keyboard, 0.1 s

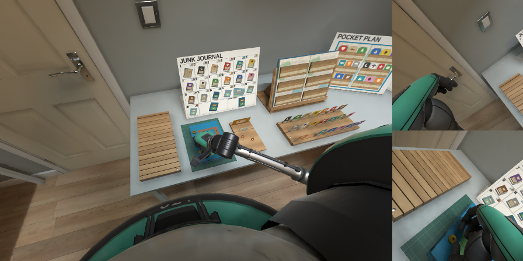R 26 557 272, 0 100 0, -54 0 84, 12, tips 17 28 106, 18 66 108, 6 43 74, -9 40 66, -21 39 60. L -363 72 242, 0 100 0, 25 0 -97, 96, tips 15 12 123, 21 -106 124, 4 -106 125, -13 -107 122, -28 -104 102. Base. Head -14 54. Camera 579, 1 83 56, 100 -1 0

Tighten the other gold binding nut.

-
